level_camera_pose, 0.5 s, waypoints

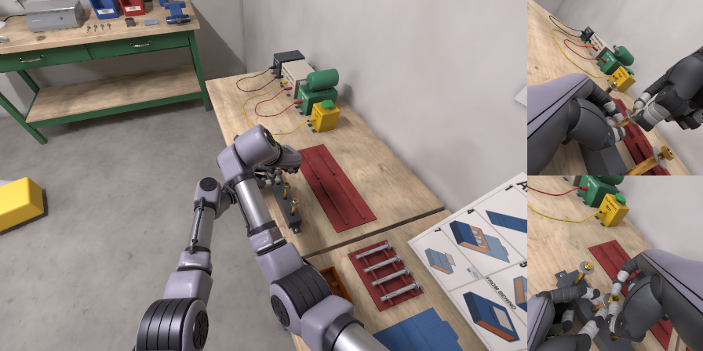R 50 557 452, -1 100 0, 74 1 68, 1, tips 15 34 108, 22 56 110, 5 45 63, -12 42 56, -28 39 51. L 41 586 455, 99 16 2, 2 0 -100, 5, tips 15 -38 124, 21 -57 125, 5 -58 125, -12 -43 56, -28 -41 51. Base. Head -16 52. Camera 1457, 0 78 62, 100 0 0
R512639363499600500574501568001t500500500i500500500m500500500r500500500l500500500 L510647364599516502502500400005t500500500i500500500m500500500r500500500l500500500 B500500500 E500500

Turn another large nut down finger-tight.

R512639362500600500599500515000t502507497i499491495 L510647364599516502502500400000t502485494i499508497m500507497
